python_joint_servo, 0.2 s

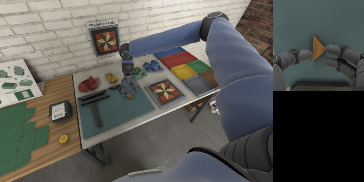R joints 94 35 -111 107 -71 -3 65, 714 -164 844, 0 0 -100, -10 99 0, 26, tips 0 -25 158, 15 24 160, -15 23 160. Torso joints 721. Camera 132 -30 1535, 63 -21 -75, -31 -95 0
arm.servo_j([1.634, 0.617, -1.932, 1.864, -1.246, -0.046, 1.130])
arm.gripper.move(0.026)
arm.move_thumb(0.000, -0.025, 0.158)
arm.move_index(0.015, 0.024, 0.160)
arm.move_middle(-0.015, 0.023, 0.160)
torso.move(0.721)

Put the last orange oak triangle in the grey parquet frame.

arm.servo_j([1.624, 0.616, -1.934, 1.857, -1.239, -0.055, 1.123])
arm.move_middle(-0.015, 0.024, 0.160)
